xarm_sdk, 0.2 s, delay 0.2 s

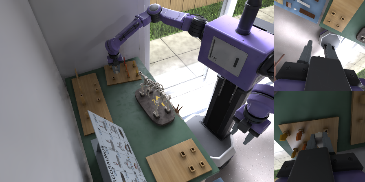R 488 -534 890, 0 -1 -100, 94 -35 0, 22. L 459 319 1151, 0 0 -100, 0 -100 0, 40. Base. Camera 967 418 1822, -38 -56 -74, -80 59 -4
right.set_servo_cartesian([487.6, -533.8, 889.7, 179.8, 0.3, 69.6])
right.set_gripper_position(195)
left.set_servo_cartesian([459.2, 318.7, 1150.5, -179.9, 0.0, 0.1])
left.set_gripper_position(366)
base.move(0.0, 0.0, 0.0)

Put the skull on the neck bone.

right.set_servo_cartesian([463.6, -471.4, 950.8, 180.1, -0.2, 75.3])
right.set_gripper_position(104)
left.set_servo_cartesian([459.3, 319.1, 1150.5, -179.9, 0.0, 0.1])
